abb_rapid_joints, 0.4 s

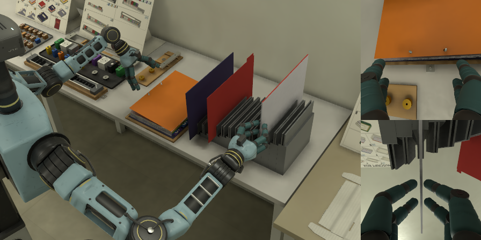R joints 24 67 -34 95 -84 -7 62, 654 -366 221, 97 24 0, -24 97 0, 10, tips 19 -13 131, 19 13 131, -19 13 131, -19 -13 131. L joints 45 27 -15 68 57 -86 16, 635 259 96, 32 -44 -84, -94 -23 -24, 112, tips 19 66 131, 19 -66 131, -19 -66 131, -19 66 131. Torso joints 674. Base. Camera -123 -1065 1211, 42 61 -67, 79 -62 -7
T_ROB_R: MoveAbsJ [24.1,67.1,-33.6,94.8,-83.5,-6.5,62.3], vmax, fine, tool0;
T_ROB_R: g_MoveTo 9.6;
T_ROB_R: Set_thumb [18.5,-13.2,131.1];
T_ROB_R: Set_index [18.6,12.5,130.6];
T_ROB_R: Set_middle [-18.6,13.3,131.4];
T_ROB_R: Set_ring [-18.6,-12.8,131.1];
T_ROB_L: MoveAbsJ [45.2,27.2,-15.2,67.8,56.9,-86.5,16.0], vmax, fine, tool0;
T_ROB_L: g_MoveTo 111.7;
T_ROB_L: Set_thumb [18.6,66.1,131.0];
T_ROB_L: Set_index [18.6,-66.1,131.1];
T_ROB_L: Set_middle [-18.6,-66.0,131.1];
T_ROB_L: Set_ring [-18.6,66.1,131.0];
Set_torso [674.1];
Set_base [0.0,0.0,0.0];

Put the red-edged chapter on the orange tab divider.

T_ROB_R: MoveAbsJ [26.2,64.6,-34.2,92.6,-83.5,-5.0,60.8], vmax, fine, tool0;
T_ROB_R: g_MoveTo 8.1;
T_ROB_R: Set_thumb [18.5,-10.8,131.1];
T_ROB_R: Set_index [18.6,10.5,131.1];
T_ROB_R: Set_middle [-18.6,10.3,131.4];
T_ROB_R: Set_ring [-18.6,-10.4,131.1];
T_ROB_L: MoveAbsJ [45.1,27.3,-15.2,67.8,57.0,-86.5,16.0], vmax, fine, tool0;
Set_base [0.0,0.1,0.0];
